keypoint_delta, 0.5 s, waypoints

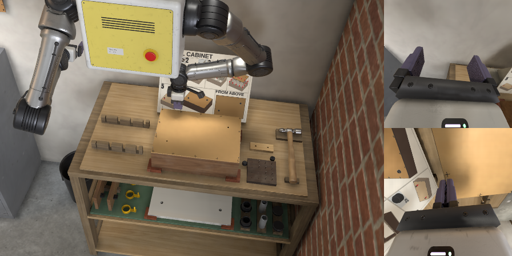R 6 1256 1321, 0 100 0, -11 0 -99, 2. L -450 1025 1415, 7 22 97, 99 8 -8, 94. Base. Camera 1416, 4 73 69, 100 -5 0

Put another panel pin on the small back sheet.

R500506499499500498501500506 L500500500500499500500500500 B500500500
